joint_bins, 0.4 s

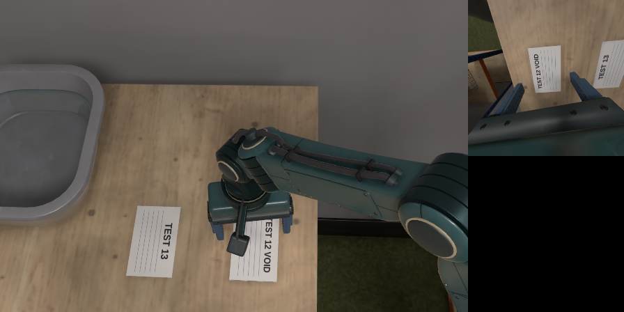R joints -8 26 105 0 49 44, 436 59 75, 0 0 -100, 60 80 0, 92. Camera 101 293 977, 43 -28 -86, -65 -75 -8

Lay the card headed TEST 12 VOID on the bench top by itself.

127 135 131 128 118 153 213
